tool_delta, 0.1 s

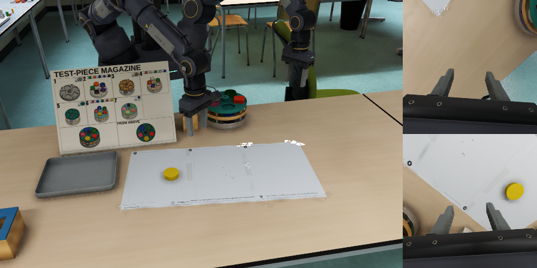R -33 598 991, 0 100 0, -63 1 -78, 59. L 336 545 1227, 0 100 0, -69 0 72, 58. Base. Camera 722, -2 53 85, 100 3 0

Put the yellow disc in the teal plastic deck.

R497549512499501510500 L500500500500500500500 B500500500
